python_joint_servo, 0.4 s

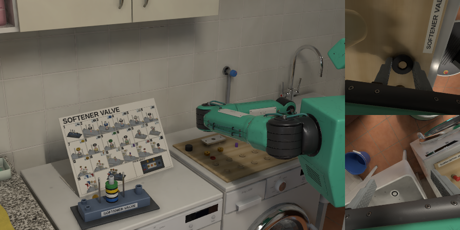R joints 81 66 -61 122 98 -110 56, 460 -334 215, 0 0 -100, 0 100 0, 110. L joints 80 19 -89 101 -100 89 6, 521 -7 27, 0 0 -100, -97 -23 0, 41. Torso joints 605. Base. Camera -1030 911 869, 90 -25 -37, -26 -97 2
right.servo_j([1.422, 1.159, -1.064, 2.126, 1.718, -1.914, 0.978])
right.gripper.move(0.110)
left.servo_j([1.388, 0.324, -1.559, 1.763, -1.749, 1.558, 0.100])
left.gripper.move(0.041)
torso.move(0.605)
base.move(0.000, 0.000, 0.000)

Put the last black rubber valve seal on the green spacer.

right.servo_j([1.422, 1.159, -1.064, 2.127, 1.718, -1.914, 0.979])
left.servo_j([1.417, 0.346, -1.534, 1.796, -1.715, 1.586, 0.107])
left.gripper.move(0.029)
